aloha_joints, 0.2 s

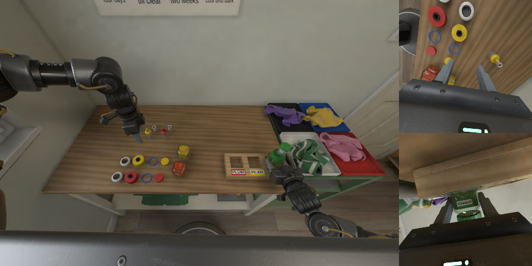R joints 2 57 -64 122 51 -38 35, 446 -348 60, 90 1 -44, -1 100 0, 58. L joints 102 36 -114 105 -71 5 81, 511 271 170, 0 0 -100, 97 23 0, 54. Torso joints 791. Base. Camera 126 1 680, 62 1 -79, 2 -100 0
[1.774, 0.626, -1.995, 1.837, -1.234, 0.080, 1.418, 0.49, 0.037, 1.002, -1.124, 2.138, 0.897, -0.655, 0.605, 0.52, 0.791, 0.000, 0.000, 0.000]

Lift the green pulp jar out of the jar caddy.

[1.866, 0.494, -2.020, 1.774, -1.219, 0.194, 1.484, 0.49, 0.039, 1.022, -1.115, 2.189, 0.907, -0.686, 0.582, 0.41, 0.790, 0.000, 0.000, 0.000]
